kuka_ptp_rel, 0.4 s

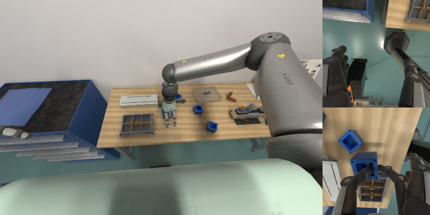R joints 98 19 -114 105 -68 2 -16, 470 -67 134, -1 0 -100, -99 -17 1, 3, tips 0 -12 143, 23 80 145, 0 8 146, -23 79 144. L joints 34 132 -19 133 -80 38 -154, 266 475 406, 0 0 -100, 0 -100 0, 126, tips 0 76 145, 23 -74 147, 0 -74 147, -23 -74 147. Torso joints 864. Base. Camera 125 -2 719, 56 -4 -83, -7 -100 0

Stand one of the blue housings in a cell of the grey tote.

R: GRIP(0.0)
L: PTP_REL {A1 0.06, A2 0.01, A3 -0.07, A4 0.00, A5 0.00, A6 -0.01, A7 -0.05}
SET_base({forward 7.3, left 99.4, turn_left -4.37})
